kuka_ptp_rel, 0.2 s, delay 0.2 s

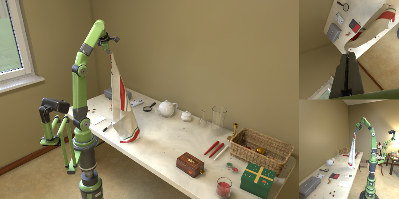R joints -46 1 41 -33 138 -2, 160 270 692, 10 55 -83, 15 -83 -53, 2. Camera 363 -1301 1153, 3 89 -45, 100 -4 0

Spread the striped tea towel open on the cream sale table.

PTP_REL {A1 -0.96, A2 -4.71, A3 5.74, A4 5.00, A5 -1.18, A6 2.16}
GRIP(4.4)
